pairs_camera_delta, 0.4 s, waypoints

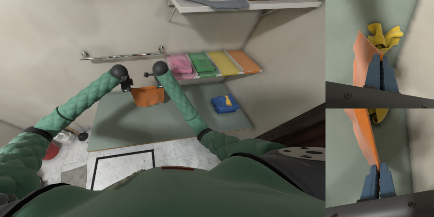R -29 -170 804, -7 23 97, -14 -97 22, 4. L -241 -143 786, -5 23 97, -14 -97 22, 3. Base. Head -9 54. Camera 1603, 0 -58 -82

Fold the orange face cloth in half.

R: position x=+3 y=-1 z=+1 rotation rx=+0.0 ry=+0.5 rz=-0.1 grip=-3 | L: position x=-3 y=+0 z=+1 rotation rx=-0.1 ry=-0.8 rz=+0.1 grip=-1 | head pan=-0.1 tilt=-0.1
